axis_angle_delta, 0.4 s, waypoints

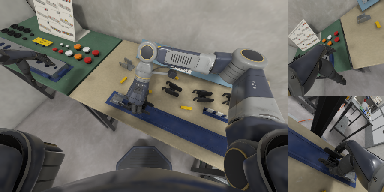R 333 12 928, 7 -4 -100, -90 42 -8, 51, tips 15 13 124, 24 79 125, 6 79 125, -10 43 56, -22 42 51. L 434 439 1031, 0 0 -100, -98 18 0, 96, tips 15 12 123, 21 -106 124, 4 -106 125, -13 -107 122, -28 -104 102. Base. Head 0 58. Camera 102 2 1380, 53 0 -85, 0 -100 0

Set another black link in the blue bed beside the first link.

right position: 0.1 0.1 -0.7; rotation: 0.61 0.79 0.00 0.7; gripper: 3.6; thumb: 0.1 2.1 -0.4; index: -0.1 -1.0 -0.1; middle: 0.0 -1.0 -0.2; ring: 0.0 -0.1 0.0; little: 0.0 0.0 0.0
left position: 0.0 0.0 0.0
base: 0.0 0.0 0.0
head: -0.2 -0.2
